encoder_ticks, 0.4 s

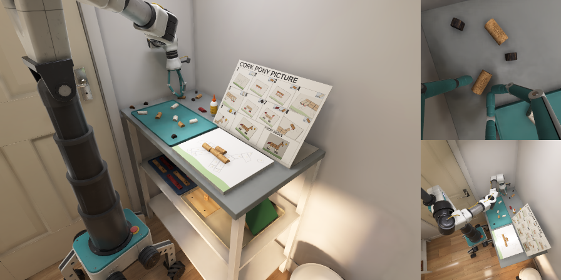R joints 63 -13 -93 47 62 -78 -151, 604 158 30, 7 -10 -99, -80 -61 0, 25, tips 0 -43 199, 6 3 200, -6 3 200. Torso joints 546. Base. Camera -180 -805 532, 61 57 -55, 68 -73 0
2765,1895,985,2586,2750,1159,326,25,0,-43,199,6,3,200,-6,3,200,546,0,0,2048

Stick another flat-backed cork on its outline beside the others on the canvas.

2750,1863,976,2510,2753,1190,298,5,0,-36,199,2,1,200,-2,1,200,546,0,0,2048
